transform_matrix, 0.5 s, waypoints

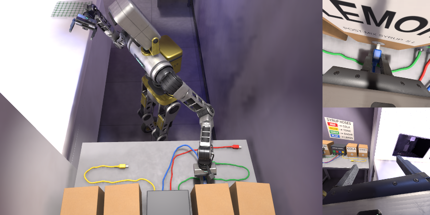R 298 -349 417, 65 76 -7, 72 -58 37, 110. L 119 661 58, 15 44 -89, 86 -50 -11, 21. Base. Camera 492 794 1272, -30 -45 -84, -84 54 1
right matrix: -0.241 0.721 0.650 0.298 0.292 -0.585 0.757 -0.349 0.926 0.372 -0.070 0.417; gripper: 0.110
left matrix: 0.495 0.857 0.146 0.119 0.745 -0.505 0.437 0.661 0.448 -0.107 -0.888 0.058; gripper: 0.021
base: 0.000 0.000 0.000

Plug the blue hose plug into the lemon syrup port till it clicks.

right matrix: -0.241 0.721 0.650 0.297 0.292 -0.585 0.757 -0.349 0.926 0.372 -0.070 0.417
left matrix: 0.497 0.855 0.149 0.131 0.742 -0.508 0.439 0.682 0.450 -0.108 -0.886 0.058; gripper: 0.000
